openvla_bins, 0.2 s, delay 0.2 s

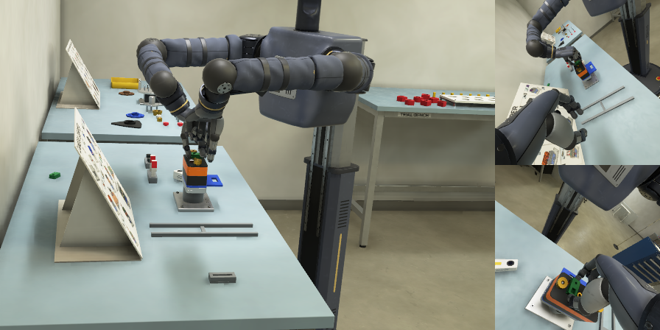R -143 -35 1956, -8 96 29, 98 2 21, 17, tips 15 25 124, 15 69 126, 6 45 63, -10 43 56, -22 41 51. L -89 -26 1588, -8 96 26, 29 28 -91, 26, tips 14 -26 124, 24 -67 125, 6 -67 125, -10 -40 66, -22 -39 60. Base. Camera 1490, 8 -96 -27

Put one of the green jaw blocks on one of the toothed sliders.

128 128 128 128 128 128 56 128 125 128 128 131 128 128 128 128 128 128 128 128 128 128 128 128 128 128 128 128 70 128 128 128 128 128 128 128 128 128 128 128 128 128 128 128 128 128 128
